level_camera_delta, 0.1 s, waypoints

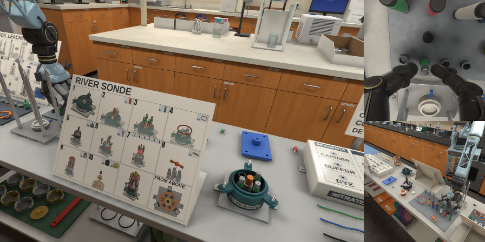R -487 422 795, 0 100 0, 95 0 -31, 22, tips 0 -24 176, 30 125 157, 0 21 178, -30 125 157. Base. Camera 480, 3 51 86, 100 -6 0

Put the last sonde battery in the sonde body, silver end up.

R500499500500500500489t500505500i500500500m500495500 B500500500
